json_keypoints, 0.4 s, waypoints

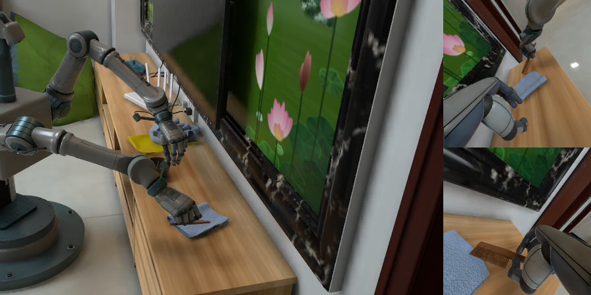R 815 -89 445, 26 15 -95, 96 -15 23, 0, tips 18 36 104, 19 58 104, 7 32 70, -8 29 64, -17 30 57. L 621 155 497, 14 -6 -99, -88 46 -15, 29, tips 15 -26 122, 23 -69 123, 6 -70 123, -9 -31 79, -18 -32 70. Camera 1298 -1118 1256, -33 84 -44, 91 40 8
{"right": {"points": [783.7, -107.5, 559.3, 805.1, -87.4, 442.6, 824.3, -90.4, 447.2], "thumb": [17.7, 35.9, 104.5], "index": [18.8, 58.0, 104.4], "middle": [6.7, 32.2, 70.2], "ring": [-7.9, 28.9, 64.4], "little": [-16.9, 30.5, 56.6]}, "left": {"points": [603.8, 162.1, 615.8, 599.4, 166.0, 493.5, 642.0, 143.8, 500.9], "thumb": [14.9, -25.8, 121.9], "index": [23.4, -69.3, 123.1], "middle": [6.2, -69.5, 122.8], "ring": [-8.9, -31.3, 78.8], "little": [-17.7, -32.3, 69.9]}}

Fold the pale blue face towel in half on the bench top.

{"right": {"points": [778.1, -30.6, 543.9, 796.4, 1.9, 429.4, 815.7, -1.5, 433.2], "thumb": [17.4, 40.5, 100.1], "index": [20.6, 50.9, 100.1], "middle": [6.6, 32.1, 70.6], "ring": [-8.2, 29.1, 63.1], "little": [-16.3, 30.5, 57.7]}, "left": {"points": [575.8, 185.1, 622.8, 565.7, 189.5, 500.9, 608.9, 168.2, 506.2], "index": [23.3, -68.8, 123.0], "middle": [6.2, -70.1, 122.5], "ring": [-9.1, -31.2, 77.4], "little": [-17.6, -32.5, 70.6]}}
